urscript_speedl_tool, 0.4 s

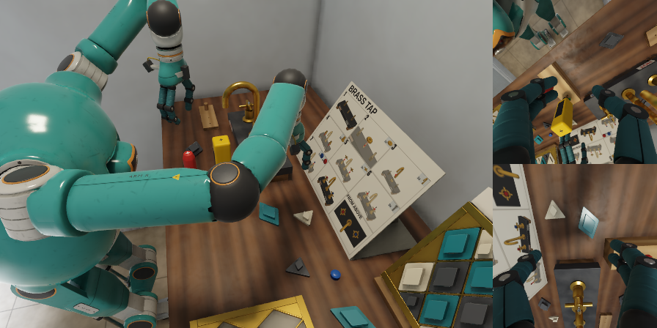R 86 542 610, 0 100 0, -97 0 -22, 104, tips 0 -61 146, 12 60 147, -12 60 147. L -183 431 719, 0 100 1, 43 -1 90, 52, tips 0 35 146, 12 -34 147, -12 -34 146. Base. Camera 692, -1 65 76, 100 2 0

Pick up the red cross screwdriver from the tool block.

speedl(in_tool([0.000, 0.000, 0.000, 0.00, 0.00, 0.00]), a=5) # right
rq_move(45) # right
set_thumb([0.000, 0.000, 0.000]) # right
set_index([0.000, 0.000, 0.000]) # right
set_middle([0.000, 0.000, 0.000]) # right
speedl(in_tool([-0.136, -0.145, 0.030, 0.05, 0.01, -0.08]), a=5) # left
rq_move(149) # left
set_thumb([0.000, 0.000, 0.000]) # left
set_index([0.000, 0.000, 0.000]) # left
set_middle([0.000, 0.000, 0.000]) # left
set_base([0.000, 0.000, 0.000])
